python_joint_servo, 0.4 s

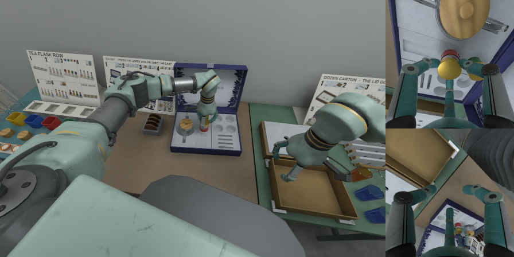R joints 88 44 -92 127 -128 107 117, 393 -178 230, 0 0 -100, -38 93 0, 60, tips 0 -38 147, 32 19 147, -33 19 147. L joints 73 25 -87 73 -134 97 85, 576 154 100, 0 0 -100, 42 91 0, 42, tips 0 28 146, 25 -15 146, -25 -15 146. Torso joints 462. Base. Head 22 52. Camera 97 27 690, 56 23 -80, 37 -93 0
right.servo_j([1.540, 0.770, -1.601, 2.218, -2.226, 1.873, 2.038])
right.gripper.move(0.060)
right.move_thumb(0.000, -0.038, 0.147)
right.move_index(0.032, 0.019, 0.147)
right.move_middle(-0.033, 0.019, 0.147)
left.servo_j([1.273, 0.430, -1.523, 1.277, -2.335, 1.701, 1.478])
left.gripper.move(0.042)
left.move_thumb(0.000, 0.028, 0.146)
left.move_index(0.025, -0.015, 0.146)
left.move_middle(-0.025, -0.015, 0.146)
torso.move(0.462)
base.move(0.000, 0.000, 0.000)
head.move(0.380, 0.915)

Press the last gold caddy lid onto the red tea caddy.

right.servo_j([1.539, 0.769, -1.601, 2.219, -2.226, 1.874, 2.039])
right.move_thumb(0.000, -0.039, 0.147)
right.move_index(0.033, 0.019, 0.147)
right.move_middle(-0.034, 0.019, 0.147)
left.servo_j([1.272, 0.430, -1.523, 1.273, -2.334, 1.699, 1.474])
left.gripper.move(0.027)
left.move_thumb(0.000, 0.016, 0.142)
left.move_index(0.010, -0.008, 0.140)
left.move_middle(-0.009, -0.007, 0.140)
head.move(0.382, 0.914)
